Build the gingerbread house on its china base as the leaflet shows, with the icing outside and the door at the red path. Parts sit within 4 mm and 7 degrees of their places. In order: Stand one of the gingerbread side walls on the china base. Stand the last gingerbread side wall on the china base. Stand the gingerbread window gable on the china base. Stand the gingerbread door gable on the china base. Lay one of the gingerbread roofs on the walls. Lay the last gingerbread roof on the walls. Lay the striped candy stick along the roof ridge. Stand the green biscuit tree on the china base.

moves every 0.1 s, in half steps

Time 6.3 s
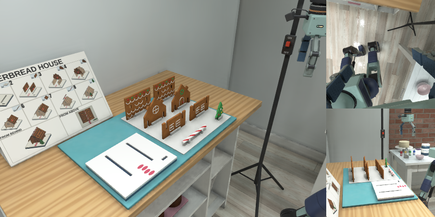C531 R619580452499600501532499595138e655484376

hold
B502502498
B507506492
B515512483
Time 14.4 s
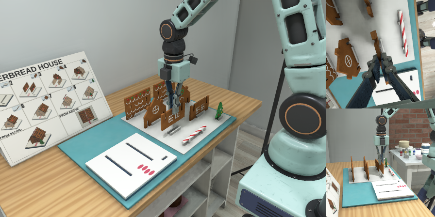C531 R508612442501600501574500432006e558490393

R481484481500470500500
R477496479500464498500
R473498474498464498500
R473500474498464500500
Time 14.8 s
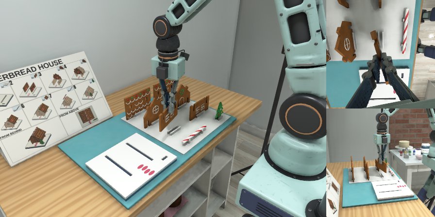C531 R503609438502600501588499453006e558490392

R475500475500464502500
R477500475500464502500
R475500475500462500500
R473502474500462500500
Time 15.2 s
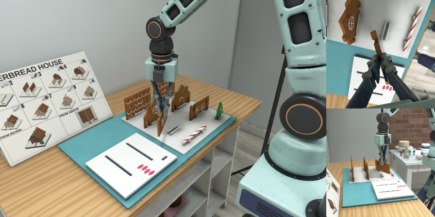C531 R497609432501600501598499480005e557490392

R474502472500464500500
R474500472500464500500
R476500473500464500500
R477500475500464502500
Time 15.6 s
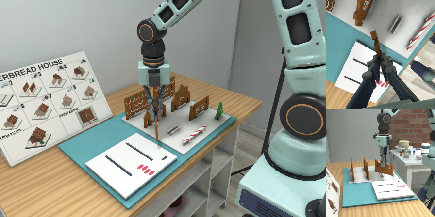C531 R491610426501600502600499507005e555491391

R476500473500464502500
R476500473500464500500
R476500473500464500500e493504510
R475500475500462500500e493504510
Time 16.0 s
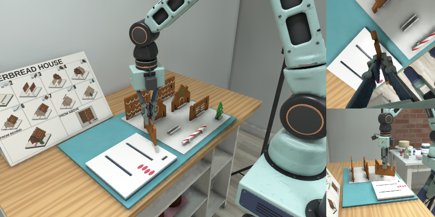C531 R485610420500600502594499534005e553491392

R477498477500462500500
R474498472500464500500
R475500475500466500500
R479504479500466500500
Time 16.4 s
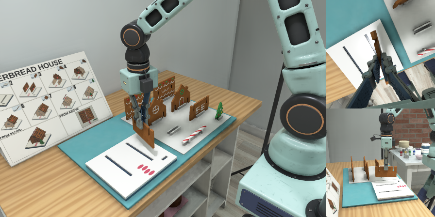C531 R480609415500600502581499559005e551492393

R483506481500468500500
R485510485500478500500
R487516489500488500500
R492524494
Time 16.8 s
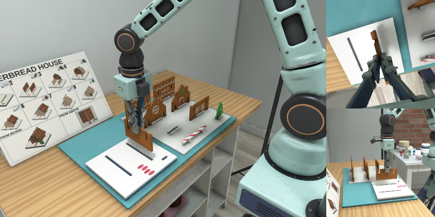C531 R476612411500600502570499572005e548494394

R498528498
R500528498500500502500
R500522500
R500512500
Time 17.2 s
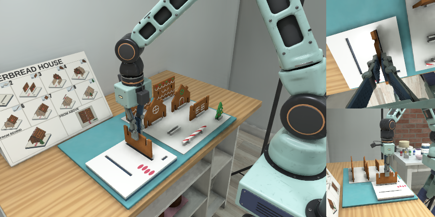C531 R476618411499600502569499572005e545496395

hold
hold
hold
R502504502
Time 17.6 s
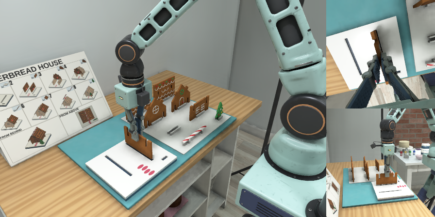C531 R476618411499600502569499572005e545496396

R502510504498500498500
hold
hold
hold
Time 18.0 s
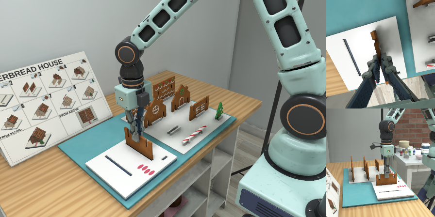C531 R476619411500600501569499572005e544497397

hold
hold
R500502500502498500500
R500504500
R500504500
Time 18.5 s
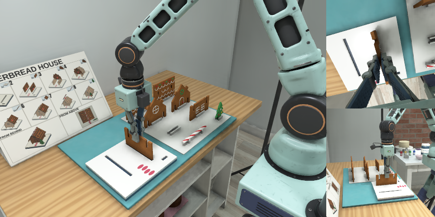C531 R476620411500600502569499573005e544497396

R500504500
R500506500
R500508500
R500512500
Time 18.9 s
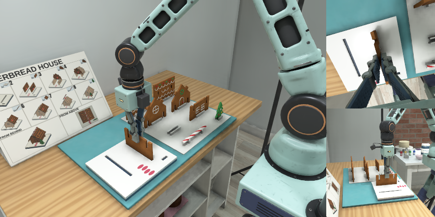C531 R476620411500600502569498573005e544497396

R500516500
hold
hold
R500510500
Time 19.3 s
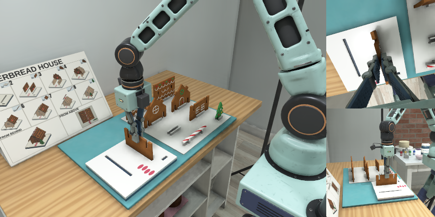C531 R476620411500600502569498573005e544497397

R500506500
R498504500
hold
hold
hold
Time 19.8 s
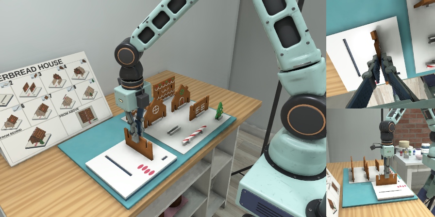C531 R476620411500600502569498573005e544497396

R498502500500500502500
hold
hold
R498498500
hold
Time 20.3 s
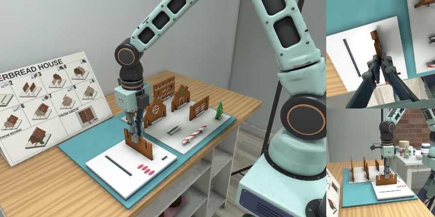C531 R476620411500600502569499573005e544497397

hold
R500502500
R502506500
R500508500
R500506500
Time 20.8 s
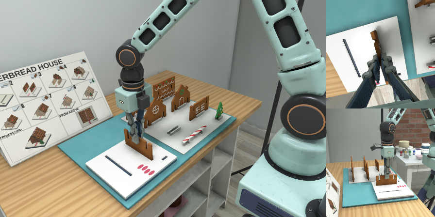C531 R476621411499600502569499573005e544497397

hold
hold
hold
R500500500500500500522
hold
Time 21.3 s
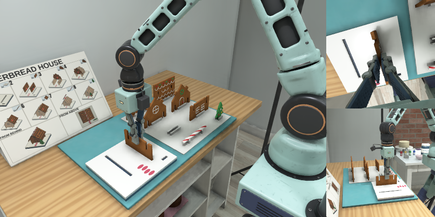C531 R476622411499600502569499573007e543497397

hold
hold
hold
hold
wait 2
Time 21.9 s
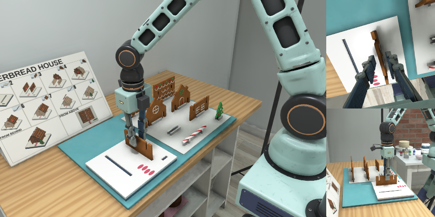C531 R476622411499600502569499573028e543497397

R500490500
R500476500
R502458500
R502446500
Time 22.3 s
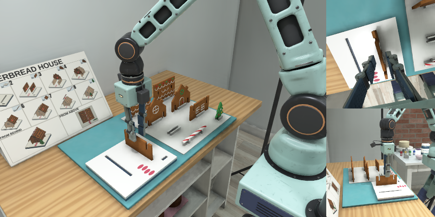C531 R476615411499600502569499573028e546495395

R510440509500496500500
R517444521500490500500
R528464534498478500500
R536486540498468498500
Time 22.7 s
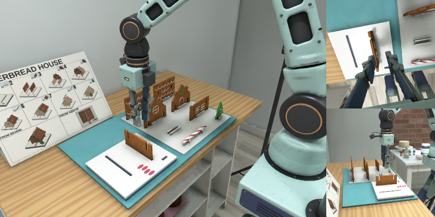C531 R481605416499600502559499580028e553492393

R544498545500464498500
R547502547500464500500
R549504549500464500500
R549502551500464498500
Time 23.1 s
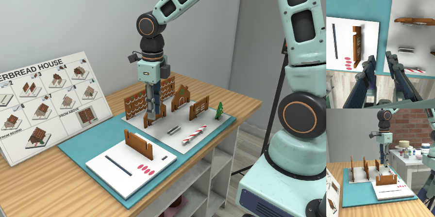C531 R491606427498600501535500594028e559490394

R551500553500462498500
R549498553500462500500
R549498551502462500500
R547500549502464498500
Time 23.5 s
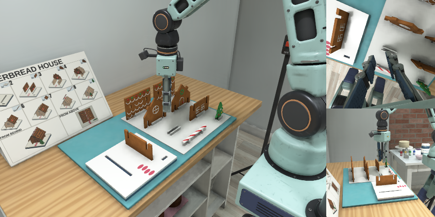C531 R501605438498600501507499600028e564490396

R547500549500464498500
R547498551500464500500e525502517
R549500553500462500500
R551502553500462498500
